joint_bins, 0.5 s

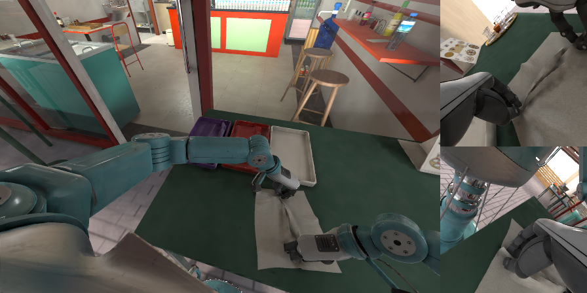R joints 83 48 -108 117 100 -42 -56, 321 -114 13, 0 1 -100, -36 93 1, 8, tips 16 37 122, 21 59 124, 4 61 124. L joints 63 22 -75 91 62 -53 -6, 478 -19 16, 1 -1 -100, -36 93 -2, 0, tips 12 -47 121, 21 -57 125, 4 -58 125. Torso joints 300. Base. Head 28 46. Camera 141 37 536, 61 33 -72, 47 -88 0

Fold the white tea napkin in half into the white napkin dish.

128 131 129 127 132 126 122 0 131 151 118 127 111 122 128 119 124 128 128 128 128 128 128 128 0 128 128 128 128 128 128 128 128 128 128 128 128 128 128 128
